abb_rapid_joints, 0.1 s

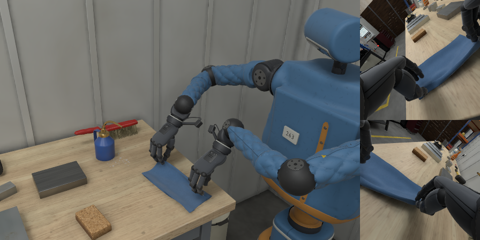R joints 1 74 -13 127 46 -58 39, 422 -370 46, 0 0 -100, 99 11 0, 0, tips 17 44 121, 24 57 124, 6 57 123, -13 53 121. L joints 73 -17 -96 86 -146 100 -71, 388 -179 43, 2 -4 -100, -99 -13 -1, 29, tips 17 -24 124, 25 -68 126, 6 -71 125, -15 -69 121. Torso joints 413. Camera 951 518 742, -50 -74 -45, -84 54 3
T_ROB_R: MoveAbsJ [1.3,74.2,-12.6,126.8,46.0,-57.6,39.0], vmax, fine, tool0;
T_ROB_R: g_MoveTo 0.0;
T_ROB_R: Set_thumb [16.8,44.3,121.1];
T_ROB_R: Set_index [24.4,57.3,124.5];
T_ROB_R: Set_middle [5.6,56.8,123.5];
T_ROB_R: Set_ring [-13.1,53.1,121.0];
T_ROB_L: MoveAbsJ [73.1,-17.0,-95.9,86.1,-145.7,100.4,-70.6], vmax, fine, tool0;
T_ROB_L: g_MoveTo 29.1;
T_ROB_L: Set_thumb [16.7,-23.9,123.9];
T_ROB_L: Set_index [25.4,-68.3,125.5];
T_ROB_L: Set_middle [5.6,-70.7,125.3];
T_ROB_L: Set_ring [-14.6,-69.2,121.1];
Set_torso [413.2];

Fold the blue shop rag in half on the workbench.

T_ROB_R: MoveAbsJ [1.4,74.2,-12.7,126.7,46.0,-57.6,39.0], vmax, fine, tool0;
T_ROB_R: Set_thumb [18.9,55.3,116.8];
T_ROB_R: Set_index [23.4,46.2,120.5];
T_ROB_R: Set_middle [5.6,53.8,122.5];
T_ROB_R: Set_ring [-13.2,53.6,121.0];
T_ROB_L: MoveAbsJ [73.0,-17.0,-96.1,86.3,-145.7,100.6,-70.3], vmax, fine, tool0;
T_ROB_L: g_MoveTo 39.4;
T_ROB_L: Set_thumb [16.4,-18.4,123.7];
T_ROB_L: Set_index [26.3,-73.5,125.2];
T_ROB_L: Set_middle [5.6,-75.1,124.5];
T_ROB_L: Set_ring [-15.4,-74.7,121.1];
